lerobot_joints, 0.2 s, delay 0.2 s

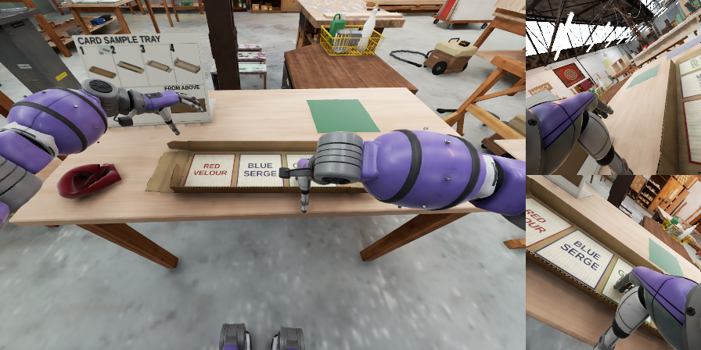R joints 97 44 -85 127 43 -87 82, 442 -94 866, -15 0 -99, 99 0 -15, 96, tips 15 -11 123, 21 104 125, 4 106 125, -12 105 122. L joints 94 47 -64 51 130 -50 -71, 682 281 920, 28 -32 -90, -61 67 -43, 96, tips 15 11 123, 21 -104 125, 4 -105 126, -12 -105 121. Torso joints 403. Base. Camera 170 3 1276, 62 3 -78, 4 -100 0
{"right_j1.pos": 97.0, "right_j2.pos": 44.0, "right_j3.pos": -85.1, "right_j4.pos": 126.7, "right_j5.pos": 43.3, "right_j6.pos": -87.3, "right_j7.pos": 82.4, "right_grip.pos": 100, "right_thumb_x.pos": 15.5, "right_thumb_y.pos": -10.9, "right_thumb_z.pos": 123.5, "right_index_x.pos": 21.3, "right_index_y.pos": 104.3, "right_index_z.pos": 124.7, "right_middle_x.pos": 4.3, "right_middle_y.pos": 106.1, "right_middle_z.pos": 125.1, "right_ring_x.pos": -12.4, "right_ring_y.pos": 105.1, "right_ring_z.pos": 121.9, "left_j1.pos": 94.4, "left_j2.pos": 46.8, "left_j3.pos": -64.3, "left_j4.pos": 51.0, "left_j5.pos": 129.7, "left_j6.pos": -50.4, "left_j7.pos": -70.8, "left_grip.pos": 100, "left_thumb_x.pos": 15.0, "left_thumb_y.pos": 10.9, "left_thumb_z.pos": 123.3, "left_index_x.pos": 21.5, "left_index_y.pos": -104.1, "left_index_z.pos": 124.8, "left_middle_x.pos": 3.7, "left_middle_y.pos": -104.5, "left_middle_z.pos": 125.5, "left_ring_x.pos": -12.4, "left_ring_y.pos": -104.6, "left_ring_z.pos": 121.4, "t1.pos": 402.8, "forward.pos": 0.0, "left.pos": 0.0, "turn_left.pos": 0.0}

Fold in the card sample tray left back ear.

{"right_j1.pos": 96.5, "right_j2.pos": 43.9, "right_j3.pos": -85.2, "right_j4.pos": 124.7, "right_j5.pos": 45.2, "right_j6.pos": -86.0, "right_j7.pos": 81.0, "right_grip.pos": 99, "right_thumb_x.pos": 16.1, "right_thumb_y.pos": -10.1, "right_thumb_z.pos": 123.3, "right_index_x.pos": 21.3, "right_index_y.pos": 104.1, "right_index_z.pos": 124.7, "right_middle_x.pos": 5.1, "right_middle_y.pos": 118.0, "right_middle_z.pos": 123.3, "right_ring_x.pos": -12.4, "right_ring_y.pos": 105.1, "right_ring_z.pos": 121.8, "left_j1.pos": 91.8, "left_j2.pos": 44.3, "left_j3.pos": -62.7, "left_j4.pos": 46.9, "left_j5.pos": 130.0, "left_j6.pos": -50.4, "left_j7.pos": -74.8, "left_grip.pos": 100, "left_thumb_x.pos": 14.9, "left_thumb_y.pos": 11.4, "left_thumb_z.pos": 123.3, "left_index_x.pos": 21.5, "left_index_y.pos": -104.2, "left_index_z.pos": 125.0, "left_middle_x.pos": 4.5, "left_middle_y.pos": -104.2, "left_middle_z.pos": 124.8, "left_ring_x.pos": -12.4, "left_ring_y.pos": -104.6, "left_ring_z.pos": 121.4, "t1.pos": 402.4, "forward.pos": -0.1, "left.pos": 0.2, "turn_left.pos": 0.0}
